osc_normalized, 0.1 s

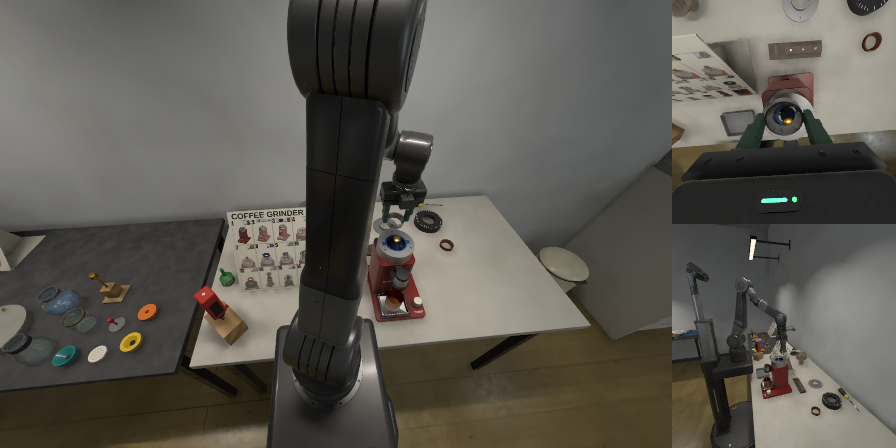R 400 -227 312, 4 0 -100, 0 -100 0, 55. Base. Camera -89 -8 817, 69 -6 -72, -8 -100 0

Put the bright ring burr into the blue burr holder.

[-0.065, -0.014, -0.056, 0.000, 0.000, 0.000, 0.06, 0.000, 0.000, 0.000]
